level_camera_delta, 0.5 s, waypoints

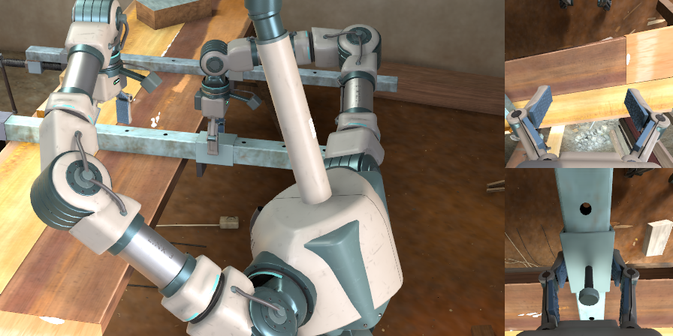R -77 986 1726, 0 100 0, -18 0 -98, 55. L -244 718 1278, 0 100 0, -40 0 -92, 96. Base. Camera 1825, 0 52 85, 100 -1 0

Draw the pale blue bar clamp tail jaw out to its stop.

R534500494500500500494 L500500500500500500500 B500500500
